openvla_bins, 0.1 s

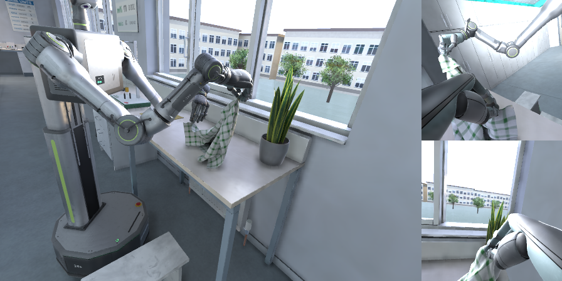R 118 -200 865, 13 45 88, 91 -41 7, 0, tips 16 51 146, 26 57 149, 2 58 150, -15 58 145, -33 59 130. L -104 -122 1146, -30 95 -2, -26 -7 96, 0, tips 19 -51 148, 26 -60 150, 7 -61 151, -15 -58 144, -33 -60 130. Camera 1380, 9 -91 -41

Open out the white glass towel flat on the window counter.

128 128 128 128 128 128 0 128 128 128 128 128 128 128 128 128 128 128 128 128 128 128 128 115 132 129 130 122 0 128 128 128 128 128 128 128 128 128 128 128 128 128 128 128
